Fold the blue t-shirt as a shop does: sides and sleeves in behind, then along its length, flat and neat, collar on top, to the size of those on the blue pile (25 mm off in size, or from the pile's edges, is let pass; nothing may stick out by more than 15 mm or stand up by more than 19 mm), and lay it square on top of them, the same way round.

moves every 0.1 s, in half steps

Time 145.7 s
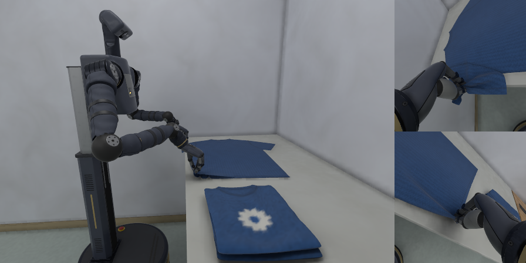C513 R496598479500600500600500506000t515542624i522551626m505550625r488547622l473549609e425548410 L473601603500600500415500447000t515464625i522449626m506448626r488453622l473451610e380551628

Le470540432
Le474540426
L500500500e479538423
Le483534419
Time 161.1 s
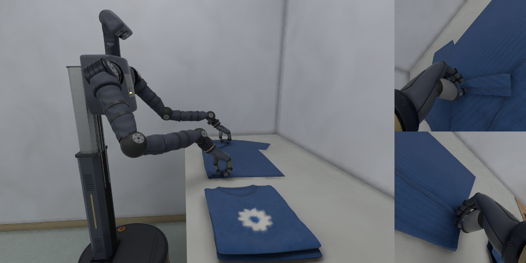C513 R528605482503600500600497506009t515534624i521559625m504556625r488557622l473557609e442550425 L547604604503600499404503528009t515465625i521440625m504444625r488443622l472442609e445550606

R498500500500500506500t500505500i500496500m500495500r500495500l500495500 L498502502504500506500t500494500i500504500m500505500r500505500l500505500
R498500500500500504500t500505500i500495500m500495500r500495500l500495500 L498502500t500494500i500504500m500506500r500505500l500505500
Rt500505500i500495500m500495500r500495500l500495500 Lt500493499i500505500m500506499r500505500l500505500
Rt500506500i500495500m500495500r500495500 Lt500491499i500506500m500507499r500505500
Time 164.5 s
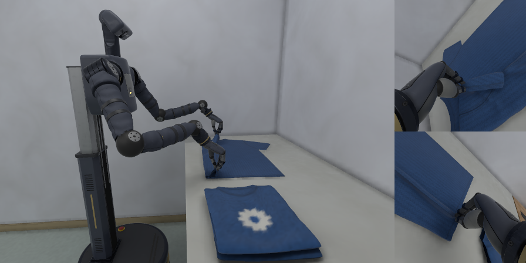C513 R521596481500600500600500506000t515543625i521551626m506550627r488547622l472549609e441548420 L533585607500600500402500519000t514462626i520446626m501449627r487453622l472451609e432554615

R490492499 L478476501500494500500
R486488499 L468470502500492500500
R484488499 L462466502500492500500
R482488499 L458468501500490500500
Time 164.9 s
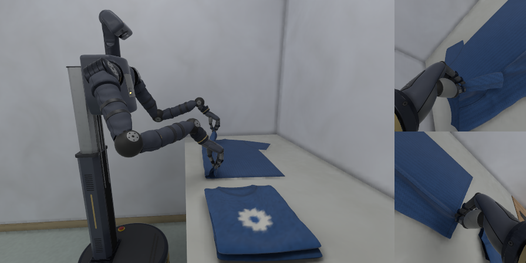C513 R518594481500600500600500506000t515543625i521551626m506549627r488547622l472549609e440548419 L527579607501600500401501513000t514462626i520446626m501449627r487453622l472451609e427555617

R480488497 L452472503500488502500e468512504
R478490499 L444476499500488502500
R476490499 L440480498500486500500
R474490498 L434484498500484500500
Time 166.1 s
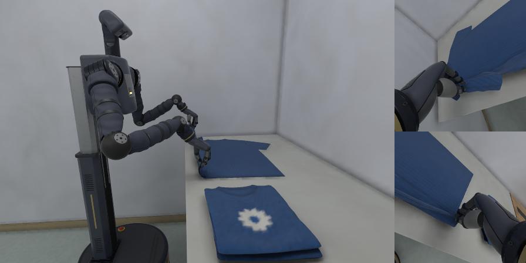C513 R503591481500600500600500506000t515543625i521551626m506549627r488547622l472549609e432548413 L489575606500600500401500483000t514461625i520446626m501449627r487453622l472451609e394562616

R488504499 L468514500500492500500
R492502500 L482510501
hold
L500500500
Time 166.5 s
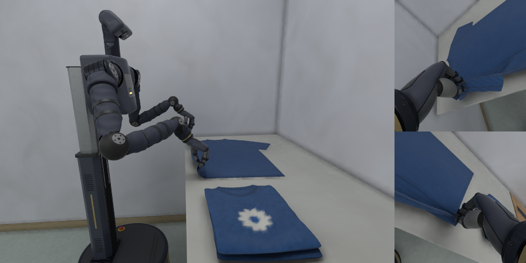C513 R501592481500600500600500506000t515543625i521551626m506549627r488547622l472549609e430548412 L484577606500600500402501480000t514461625i520446626m501449627r487453622l472451609e388562614

hold
hold
R500500500
hold
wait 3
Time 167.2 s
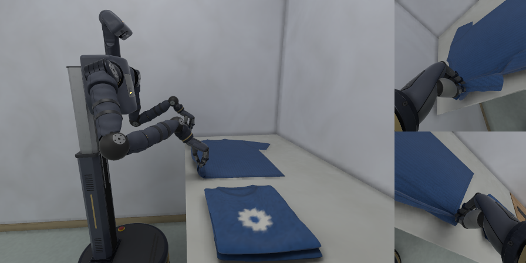C513 R501592481500600500600500506000t515543625i521551626m506549627r488547622l472549609e430548412 L484577606500600500402500480000t514461625i520446626m501449627r487453622l472451609e388562614

hold
R510502501500500504500e514494503 L514500501500504502500
R520502501500500506500 L532500502500508504500
R528502502500500508500 L544502503498510506500
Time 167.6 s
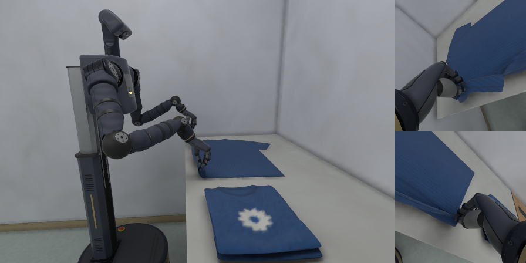C513 R504592481497600500600503506000t515543625i521551626m506550627r488547622l472549609e433547413 L488577606498600500401498484000t514461625i520446626m501449627r487453622l472451609e392561615

R530504504499500510500 L548502503498512506500
R530504504499500510500 L552500503500514506500
R526506502499500512500 L556502503500514508500
R522508499499500514500 L558504504499516510500
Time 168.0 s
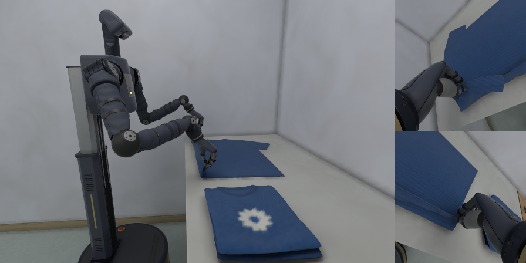C513 R510593481488599499599512506000t515543625i521551626m506550627r488547622l472549609e439547417 L500578607492600500400492494000t515461625i520446626m501449627r487453622l472451609e405560618

R522508501499500514500 L558508504499516510500
R520510501499500514500 L558516504499516512500
R518510501499500514500 L558526504501516514500t505459478
R518510501499500514500 L554532503501516514500
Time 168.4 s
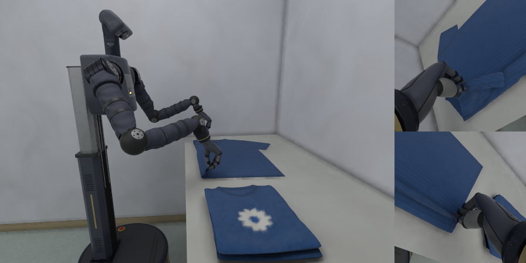C513 R514595481478597499597522506000t515543624i521552626m506550627r488547622l472549609e444547421 L512582608482598502402482506000t516459625i520445627m502451626r487453622l472451609e421556619

R518512501499500514500 L552536501501516514500
R516512501499500512500 L548538503501514514500i499525488
R512512501499500512500 L542536503501512514500
R512510501499500510500 L536534500501510514500
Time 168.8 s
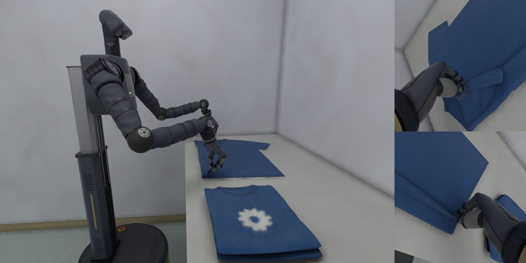C513 R517598481468595498595532506000t515543624i521552626m506550627r488547622l472549609e449546425 L521590608471596505406470516000t517458625i521444627m502451626r487453622l472451609e434551616

R510510501499500510500 L532532500503508512500
R508508500499500510500 L528528500503506510500
R506506500500500508500 L522524501502506508500
R504504500 L512514501502504504500
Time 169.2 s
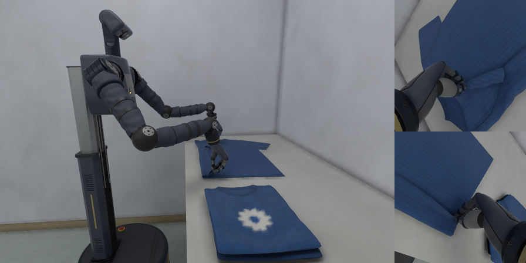C513 R518600482462593498592538506000t515543624i521552626m506550627r488547622l472549609e452546428 L527596609464593508409463520000t517458625i521444627m502451626r487453622l472451609e443547612

hold
L498500500500500500500
hold
hold
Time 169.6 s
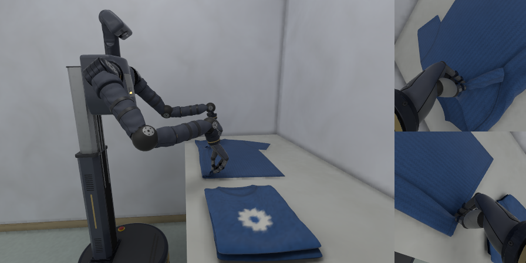C513 R518600482463593498593537506000t515543624i521552626m506550627r488547622l472549609e452546429 L527596609463593508409463520000t517458625i521444627m502451626r487453622l472451609e444547612

hold
R502502500 L508502500
R506504500500500502500 L514506499500502502500
R508504500 L520508497502504502500
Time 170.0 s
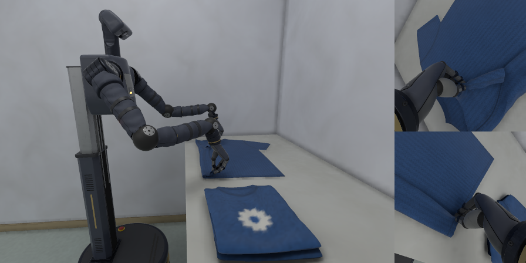C513 R519600482462592498592538506000t515543624i521552626m506550627r488547622l472549609e452546429 L529597608463592508410462521000t517458625i521444627m502451626r487453622l472451609e446546611

R510506501498500504500 L526510498502504502500
R512506501 L528510498502504502500
R512506501500500504500 L528510498500504504500
R512506501 L526512498500506504500
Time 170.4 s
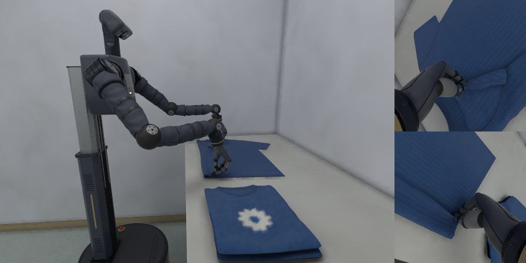C513 R521602482459591498591541505000t515543624i521552626m506550627r488547622l472549609e454545431 L535600608461591510412459524000t517458625i521444627m502451626r487453622l472451609e453541607

R512506499500500502500 L526510498502506502500
R508504498500500502500 L522508499
R506504500500500502500 L516506499502502500500
R504502500500500502500 L508504500
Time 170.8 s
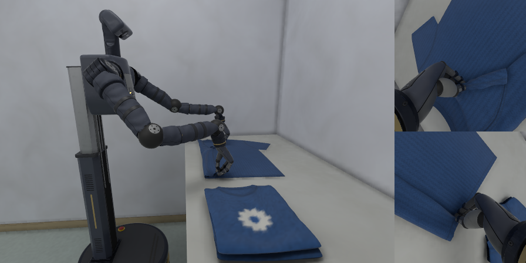C513 R523603482458591498591542505000t515543624i521552626m506550627r488547622l472549609e456545433 L539601608460591512413458526000t517458625i521444627m502452626r487453622l472451609e460536603

R500500502
L500500500500500500500
hold
hold
hold
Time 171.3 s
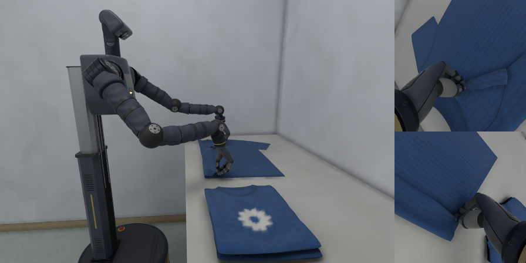C513 R523603482458591498590542505000t515543624i521552626m506550627r488547622l472549609e456545434 L539601608460591512413458526000t517458625i521444627m502452626r487453622l472451609e460535603

hold
L506504502
Ri498478489 L510508503
L508506498
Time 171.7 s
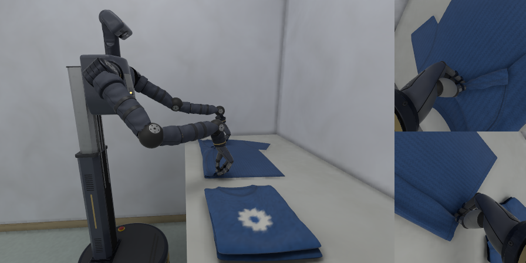C513 R523603482458591498591542505000t515543624i521552626m506550627r488547622l472549609e456545434 L540603608460591512413458526000t517458625i521444627m502452626r487453622l472451609e462533602

Rm499486492
L500500500
hold
hold
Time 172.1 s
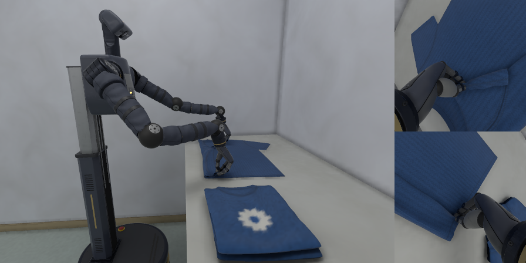C513 R523603482458591498590542505000t516544624i522552626m505550627r488547622l472549609e456545434 L540603608460591512413458526000t517458625i521444627m502452626r487453622l472451609e463533601

Rt504532482i497482491m500489493r500502500l500502500 Lt503466482i498522490m503509495r500498500l500498500
Rt502513493i499496497m499501496r500508500l499507501 Lt501485492i500508496m502499498r499491501l499493501
Rt499490499i499513500m498514499r500518500l499517501 Lt498508498i499491499m502485499r499482500l499483501
Rt498481501i499512500m497516499r500521501l500518500 Lt497517500i499488499m501485500r500485500l500482500
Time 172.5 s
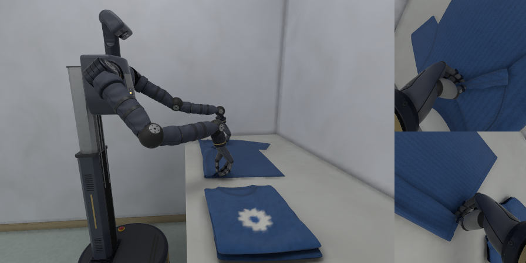C513 R523603482458591498590542505004t515541623i522559626m505559626r488560622l471561610e456545434 L540603608460591512413458526004t517460623i522440626m504443625r487440622l471439610e463533601

Rt499479501i498514499m498515499r500513500l501510499 Lt497520501i498488499m501485500r501492499l501488499
Rt500488501i499507500m499507500l501506499 Lt499512501i499494499m500491500r501494500l501493499
Rt500497500m500502500 Lt500503500i499499500m500496500l501497500
Rm500499500
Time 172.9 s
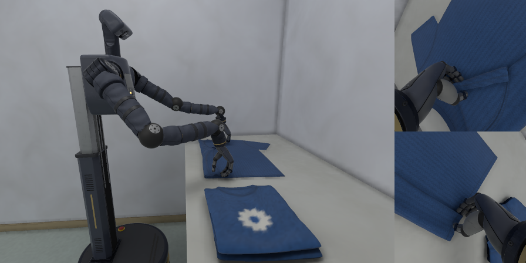C513 R523603482458591498590542505029t515525624i521569626m504569625r488569622l472570609e456545434 L540603608460591512413458526029t515475624i521431625m504431625r488432622l473429609e463533601

hold
Rl500501500
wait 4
R500492500500500498500 L500492500498500498500
R500476500500500494500 L502476500498500494500
R502462500501500490500 L502464502496500492500
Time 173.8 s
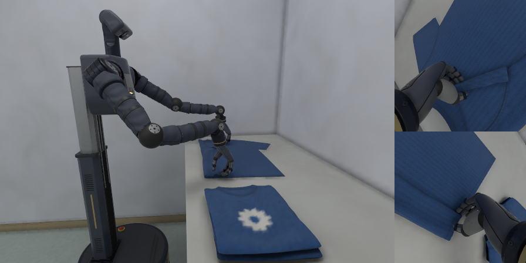C513 R523600482460591498591540505029t515525624i521569626m504569625r488569622l472571609e456544433 L541601608462592512412460526029t515475624i521432626m504431625r488432622l473429609e461534603

R504456500501500488500 L504456502497500488500
R508452498501500484500 L504452500495502486500
R514450499501500482500 L502450498493504484500
R522450499501500480500e503486480 L500450496493504482500
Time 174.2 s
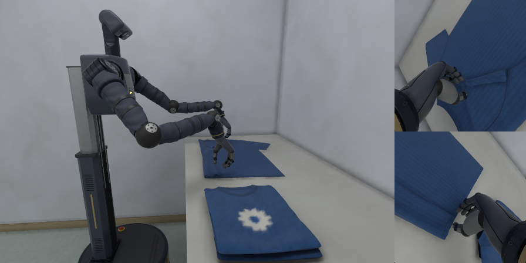C513 R526590482470595498595530506029t515525624i521569626m504569625r488569622l472571609e455543429 L542591608472596509409471529029t515475624i521432626m504431625r488432622l473429609e456539607

R530450496501500478500 L500452492493504480500
R536452494503500478500 L501454488493506480500
R543456493503500480500 L501456486493506482500
R547462493501500480500 L501462486493504482500
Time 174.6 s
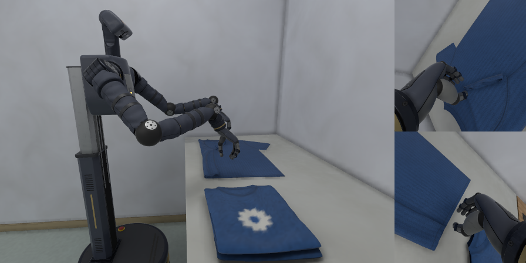C513 R534580480486599500599514506029t515525624i521569626m504569625r488569622l472571609e456540426 L543580605487599505407486533029t515475624i521432626m504431625r488432622l473429609e450543611

R549468493501500482500 L501468484493504484500
R546474495501500484500 L501476484495504486500
R542480495501500486500 L499482486495504488500
R530486494501500490500 L499488490496502492500
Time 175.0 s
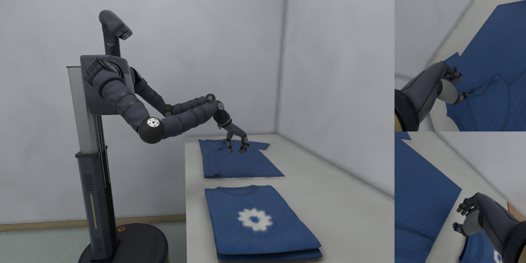C513 R544575479498600500600502506029t515525624i521569626m504569625r488569622l472571609e459538427 L543575602498600501407498536029t515475624i521432626m504431625r488432622l473429609e446546612

L498494496
hold
hold
hold
B501500500
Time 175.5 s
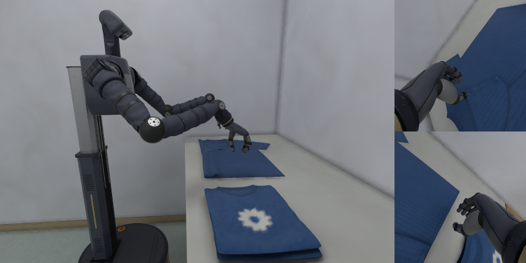C513 R546574479500600500600500506029t515525624i521569626m504569625r488569622l472571609e459538427 L543574601500600500407500536029t515475624i521432626m504431625r488432622l473429609e445546612

R500500500 B507500495
B520500485
B534499474
R510508496 L512506495 B545499465
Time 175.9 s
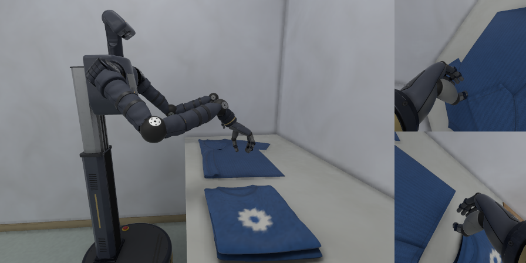C513 R551573473500600500600500502029t515525624i521569626m504569625r488569622l472571609e463538424 L553573595501600500408501540029t515475624i521432626m504431625r488432622l473429609e457546610

B553498459
L506502496500502500500 B558498456
B558498456
B555498459
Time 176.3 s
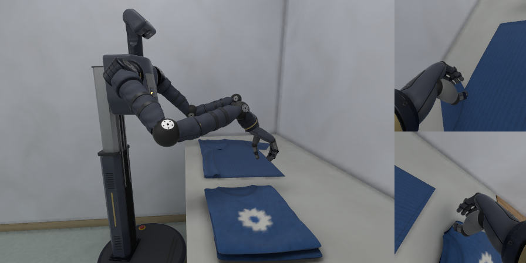C513 R569574451500600500599500489029t515525624i521569626m504569625r488569622l472571609e474538415 L587574572500600500415500552029t515475624i521432626m504431625r488432622l473429609e492546599

B548498463
L496498501 B537499472
B524499483
R493492505 L491494508500498498500 B510500493
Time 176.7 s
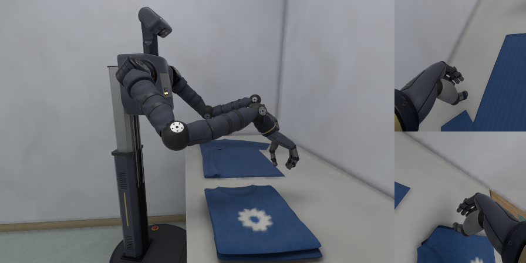C513 R579575435499600501598501481029t515525624i521569626m504569625r488569622l472571609e481538407 L607575554500600500419500559029t515475624i521432626m504431625r488432622l473429609e515546589

L491494508
hold
hold
R504504497
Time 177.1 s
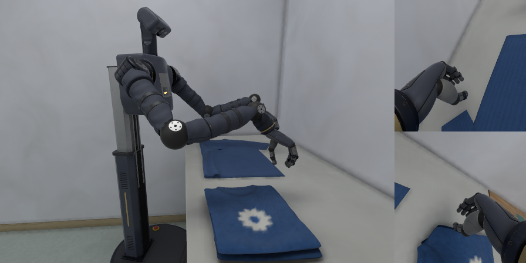C513 R578573435500600500598500480029t515525624i521569626m504569625r488569622l472571609e482538407 L607574554501600500419501559029t515475624i521432626m504431625r488432622l473429609e515546589

hold
hold
hold
R504498518500498500500t500496500i500504500m500504500r500504500l500504500 L501498516t500504500i500496500m500496500r500496500l500496500
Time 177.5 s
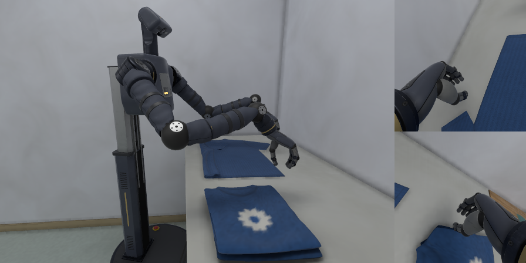C513 R579574435500600500598500480029t515525624i521569626m504569625r488569622l472571609e482538407 L607574554500600500419500559029t515475624i521432626m504431625r488432622l473429609e515546589

R511500533500496500500 L506500531500498500500
R515502546500494500500 L511502545500496500500
R518502551500494500500 L512502551500496500500
R518500560500492500500 L511500557500496500500r500499500
